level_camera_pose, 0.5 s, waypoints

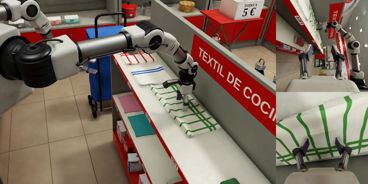R 241 776 983, 0 100 0, -17 0 99, 80. L -207 676 1154, 94 5 -35, 0 -99 -15, 60. Camera 1686, 2 59 81, 100 -3 0
R560694496500600500483500599080 L448669539594505465500401485060

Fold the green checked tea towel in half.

R560695496
